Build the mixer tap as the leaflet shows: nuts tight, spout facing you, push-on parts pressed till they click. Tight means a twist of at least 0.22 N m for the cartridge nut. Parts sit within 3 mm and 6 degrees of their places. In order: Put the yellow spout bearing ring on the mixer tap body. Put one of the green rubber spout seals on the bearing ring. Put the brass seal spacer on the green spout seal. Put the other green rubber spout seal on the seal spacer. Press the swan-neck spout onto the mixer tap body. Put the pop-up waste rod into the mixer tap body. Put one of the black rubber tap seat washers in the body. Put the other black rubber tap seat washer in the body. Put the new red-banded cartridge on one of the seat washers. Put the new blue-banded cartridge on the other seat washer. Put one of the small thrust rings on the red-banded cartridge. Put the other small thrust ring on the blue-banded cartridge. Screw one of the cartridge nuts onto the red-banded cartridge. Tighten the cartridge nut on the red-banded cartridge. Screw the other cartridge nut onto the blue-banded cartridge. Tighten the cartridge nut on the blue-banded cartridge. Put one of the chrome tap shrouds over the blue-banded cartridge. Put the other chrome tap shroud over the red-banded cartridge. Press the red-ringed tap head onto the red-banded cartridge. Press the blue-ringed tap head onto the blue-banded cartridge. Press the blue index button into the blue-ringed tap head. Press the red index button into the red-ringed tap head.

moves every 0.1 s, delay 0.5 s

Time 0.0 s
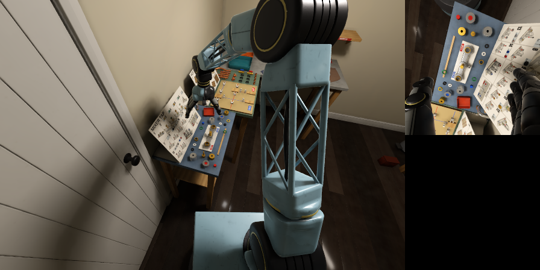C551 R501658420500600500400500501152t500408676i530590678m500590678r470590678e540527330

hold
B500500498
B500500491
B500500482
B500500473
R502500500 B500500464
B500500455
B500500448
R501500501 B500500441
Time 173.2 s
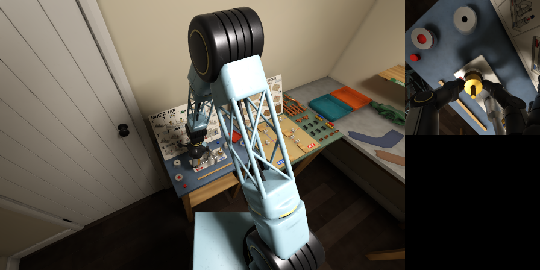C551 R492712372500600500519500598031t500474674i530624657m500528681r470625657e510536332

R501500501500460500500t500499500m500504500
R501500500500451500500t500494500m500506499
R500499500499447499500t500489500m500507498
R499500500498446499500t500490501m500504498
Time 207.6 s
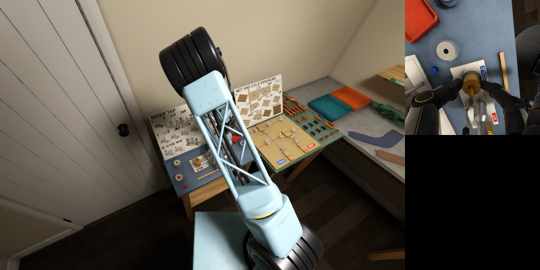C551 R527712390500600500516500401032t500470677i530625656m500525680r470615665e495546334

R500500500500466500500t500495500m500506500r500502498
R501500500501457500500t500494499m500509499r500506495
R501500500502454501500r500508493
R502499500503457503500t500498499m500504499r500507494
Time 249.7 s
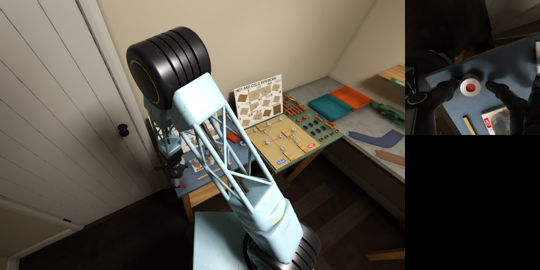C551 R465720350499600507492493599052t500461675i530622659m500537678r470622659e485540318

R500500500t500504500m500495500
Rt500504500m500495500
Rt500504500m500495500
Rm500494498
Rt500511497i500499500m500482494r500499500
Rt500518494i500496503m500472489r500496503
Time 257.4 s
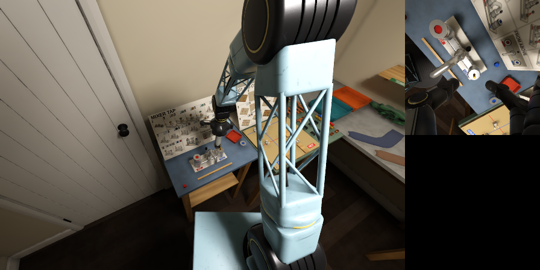C551 R531687393501600505518495598053t500461676i530623659m500537678r470624657e536523324

R545526520502505500500
R531525515
R516522509
R505514503501501500500
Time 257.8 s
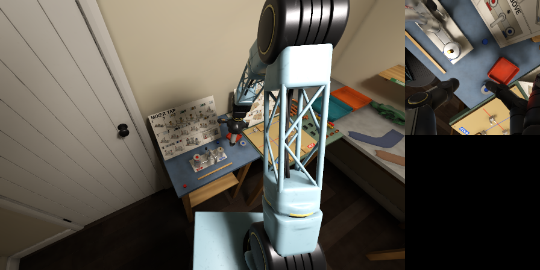C551 R553698404502600505525495597053t500461676i530623659m500537678r470624657e546532338

R502505500
hold
hold
hold
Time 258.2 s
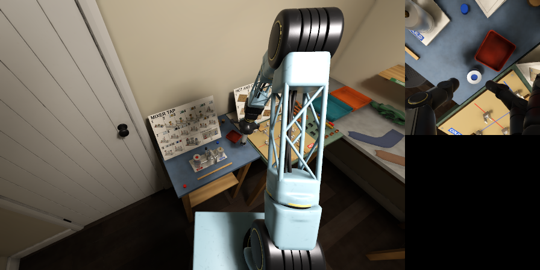C551 R566707410501600506530494595053t500461676i530623659m500537678r470624657e555540347

hold
R501509501
R501518502
R502523502
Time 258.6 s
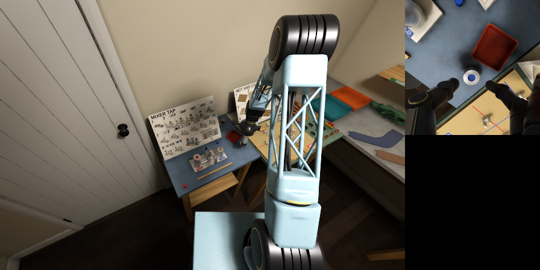C551 R567709411501600507531493595053t500461676i530623659m500537678r470624657e556541348

R501520502
R501515501
R500511500
R500506499
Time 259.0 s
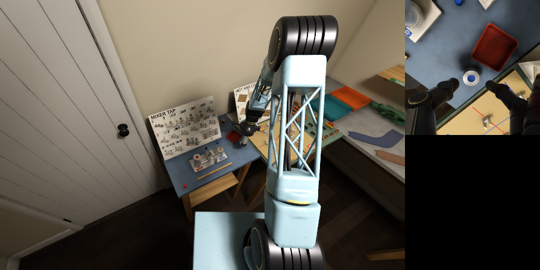C551 R568713411502600507531493595053t500461676i530623659m500537678r470624657e556544350

hold
hold
hold
R500501500t500504500i500502498m500496500
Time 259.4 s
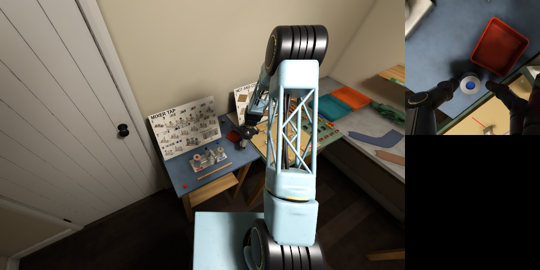C551 R568720411502600506531493595053t500461676i530623659m500537678r470624657e557548354

Rt500505500m500495500
R500501500t500505500m500495500
Rt500505500m500495500
Rt500505500m500495500
Rt500505500m500495500
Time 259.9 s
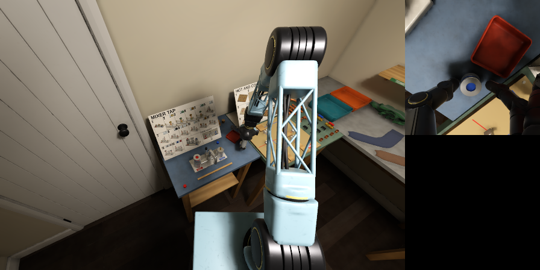C551 R568721411502600507531493595052t500461676i530623659m500536678r470624657e557549354

Rt500501500m500495500
Rt500507498i500501499m500489497r500498502
Rt500515495i500498502m500477492r500493506
Rt500522492i500494505m500469487r500493506
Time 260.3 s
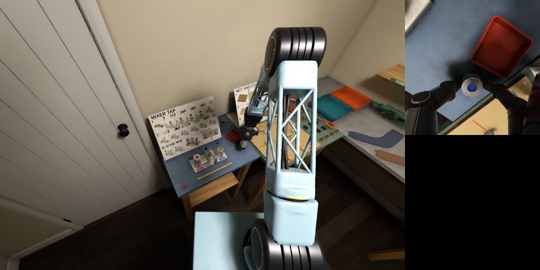C551 R568721411502600507531493595039t500467676i530622659m500530678r470624657e557549355

Ri500492506r500492506
R499499499500499500500t500522492i500492506m500469487r500492506
R498491498500498500500t500522493i500494504r500492506
R494482497500495500500i500498501r500492505
R482474492500485500500r500492505
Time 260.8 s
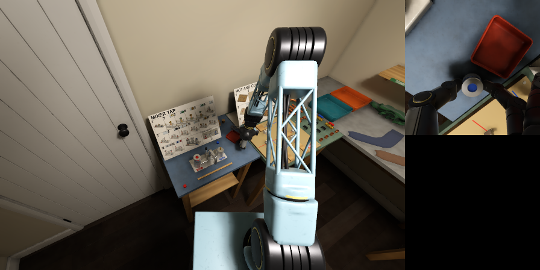C551 R568721411502600507531493595034t500470675i530617664m500527678r470618662e557549355

R469470486500474500500t500521493i500503498r500492505
R459469480500467500500r500492505
R455469477500464500500
R452472477500462500500
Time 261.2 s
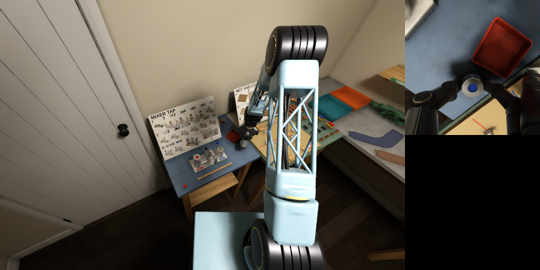C551 R566716410501600507525493597034t500470675i530605672m500527678r470608669e557546352

R450474478499461500500
R454475479499462500500
R461478480499465500500
R471485484499474501500
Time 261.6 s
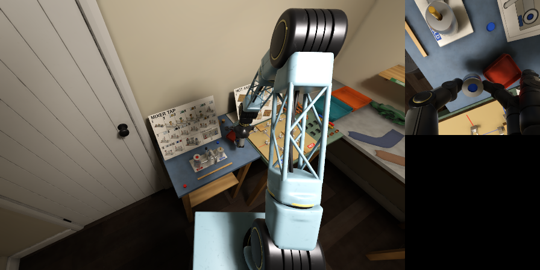C551 R551705403499600508484492598034t500470675i530605672m500527678r470600674e555535342

R480495490499482501500
R490504496499491501500
R496509499
R499508500
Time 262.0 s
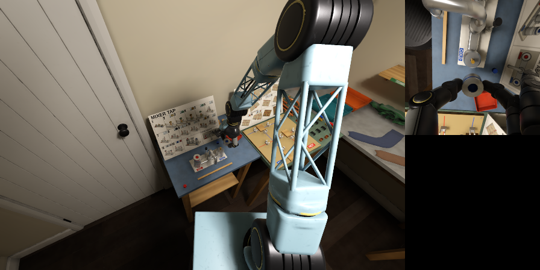C551 R533695394496600506435493576034t500470675i530605672m500527678r470599675e553527332

hold
hold
hold
hold
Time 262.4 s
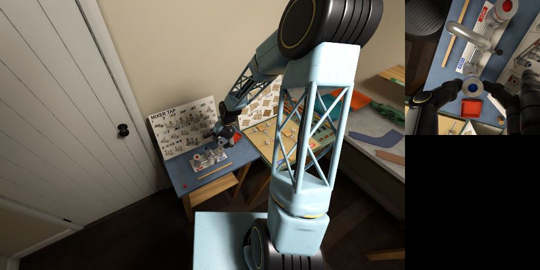C551 R527695391494600504424493564034t500470675i530605672m500527678r470599675e553527332

R501503499
R502506498499500500500
R502508498
R501508499
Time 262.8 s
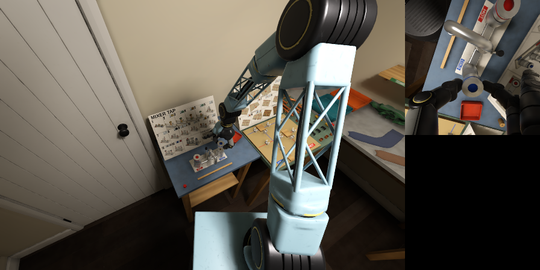C551 R527696391494600504424493564034t500470675i530605672m500527678r470599675e553528333

R501508499
R501507499
hold
R501501499
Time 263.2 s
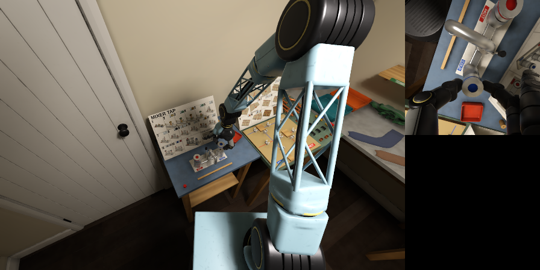C551 R527698391494600503424493564034t500470675i530605672m500527678r470599675e554529334

hold
hold
R501505500
R500510500
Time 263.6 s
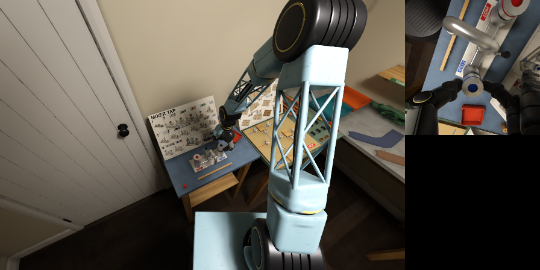C551 R528701390494600503424493564034t500470675i530605672m500527678r470599675e553530336

R500512500
R500510500
R500506500
hold
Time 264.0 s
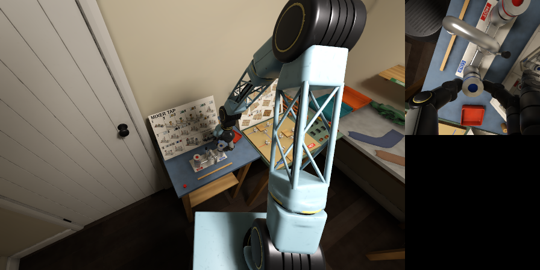C551 R528701391494600503424493564034t500470675i530605672m500528678r470599675e553531337

hold
R500503500t500515496i500502499m500475492r500499500
R501501500t500511497m500481494
R501500500t500509498m500485496r500499500
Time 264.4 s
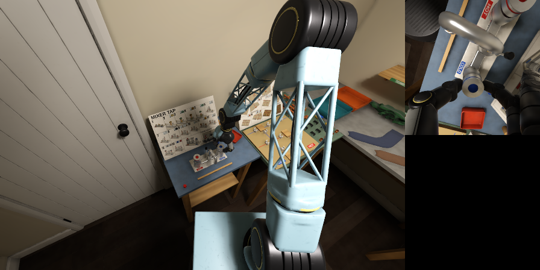C551 R527704391494600503424493564034t500471675i530606672m500528677r470599675e553533339

R501499500t500507499m500487497r500497501
R501498500t500506499m500489498
R501497500t500505499m500490498
R501496500t500504499i500502499m500491498r500501500
R501495500i500503498m500492498r500503498
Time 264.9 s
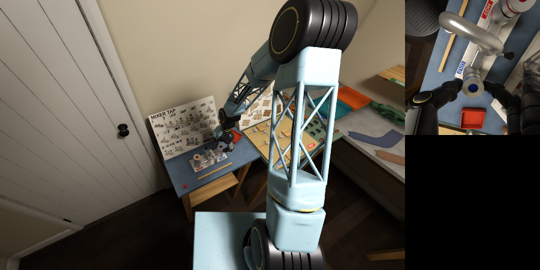C551 R528704391494600503424493564035t500470675i530607671m500528677r470598675e553532339

R501495500t500503499i500503497r500505497
Ri500504497r500506497
Ri500505497m500492497r500507497
Rt500502499i500506495r500506497
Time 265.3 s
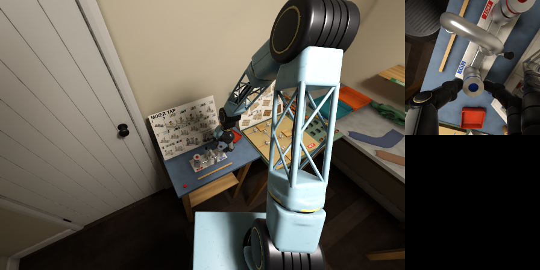C551 R528703390494600503424494564036t500470676i530607671m500529678r470596676e553532338

Ri500504497m500494498r500503498
R500497500t500501500i500499501m500498500r500498501
R500497500t500500501i500495504m500500501r500497502
R500497500t500499500i500495504m500501500r500497502
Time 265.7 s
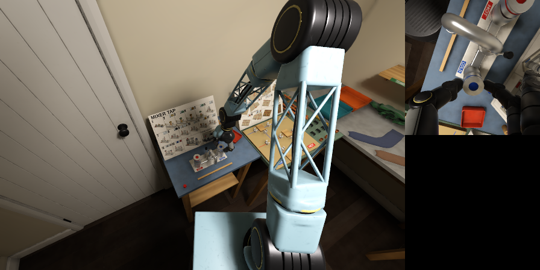C551 R528703390494600503424494564037t500470676i530609669m500530679r470603672e553532338

R500498500i500497502
R500498500t500499499m500501499
R500497500t500497500m500503500
R500490500t500494500i500507495m500505500r500507496
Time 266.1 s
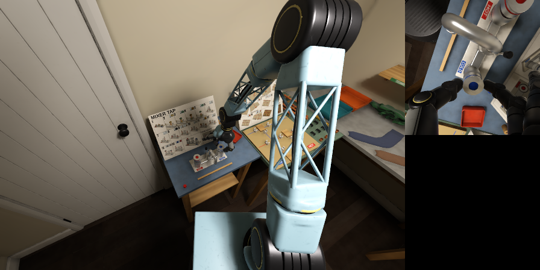C551 R528702390494600503424494564039t500469676i530611668m500532679r470604672e553531337

R500482501t500493500i500511492m500505499r500514491
R501477503500498500500t500495500i500509493m500503499r500515490
R501479505500496500500i500513490r500513490
R499490501500499500500i500511491r500509493
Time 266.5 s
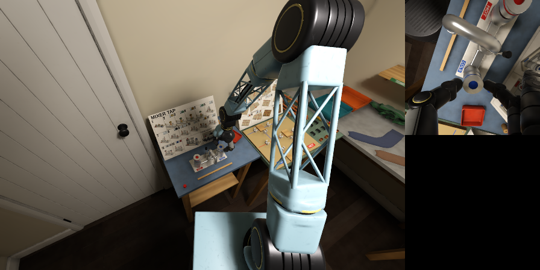C551 R528701391494600503424493564041t500468676i530606671m500533679r470602673e553531337

R498501496500503500500r500506495
R498505495
Ri500505496r500501499
Ri500505496
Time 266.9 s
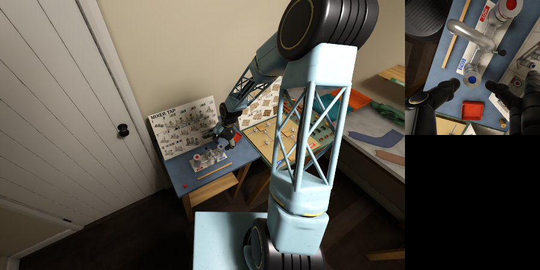C551 R528694391494600503423493563052t500462676i530612667m500537678r470616664e555527331

Ri500503497r500501499
Rt500499500
Rt500492503i500502498m500507502
Rt500476505m500524504
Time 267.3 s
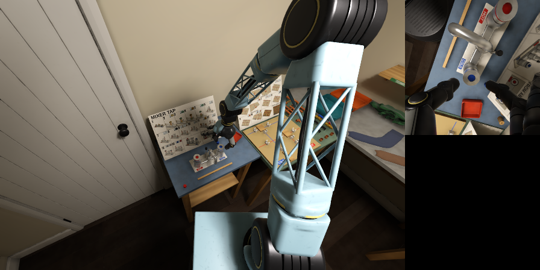C551 R528693391494600504424493564053t500461676i530621660m500537678r470624658e554526331

Rt500457502m500541502
Rt500457498m500541498
Rt500468495m500529496
Rt500484496
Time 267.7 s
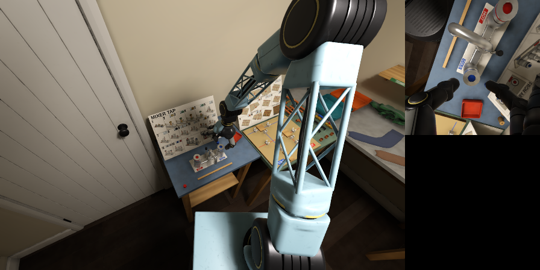C551 R527693391494600504424493564054t500461676i530622659m500538678r470625657e554526331

Rt500492497
hold
Rt500500499i500502498m500499499
R500498500500499500500t500504499m500495499
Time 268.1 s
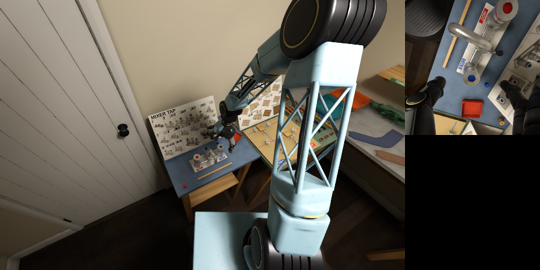C551 R527693391494600504424493564139t500419680i530623659m500582681r470625657e554526331

R500496502500497500500t500507500m500492500
R500497504500495500500t500509500i500502498m500491500
R500500505500493500500t500510500m500490500
R499503507500491500500t500509500m500490500
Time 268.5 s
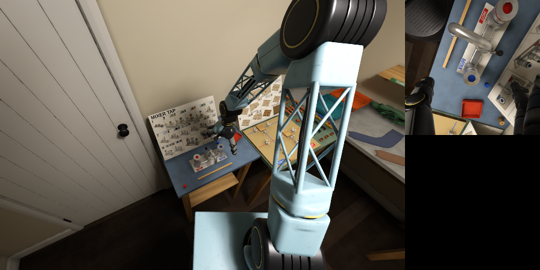C551 R527693391494600504424493564152t500408676i530623659m500590679r470625657e554526331

R499505508500489500500t500507499m500490499
R498506510500486500500t500506499m500490499
R498507512500484500500t500506500m500489500
R498509513500483500500t500507500m500490500
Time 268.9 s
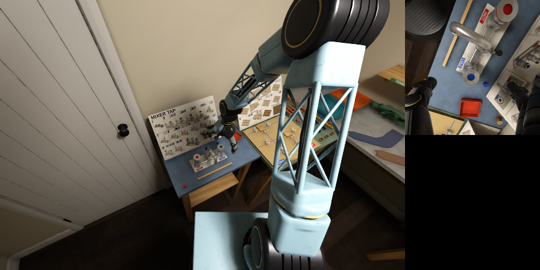C551 R527692392494600503420493560139t500417676i530622660m500580679r470625657e556527331

R498510514500482500500t500508500m500489500
R498510516500482500500t500509500m500489500
R499511517500482500500t500509500m500489500
R498511516500482500500t500509500m500489496
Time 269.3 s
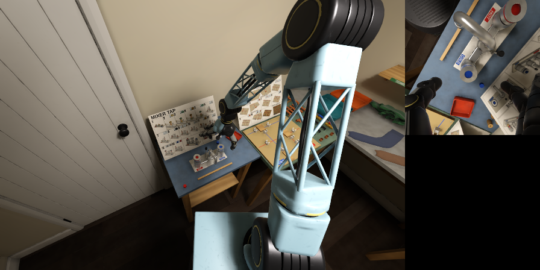C551 R526695396494600502410493542114t500427676i530622660m500565678r470625657e558530336

R498511516501482500500t500509500m500488490
R499510515501483500500t500509500m500489486
R500510514500484500500t500509500m500490487
R500510514500486500500t500509498m500491492
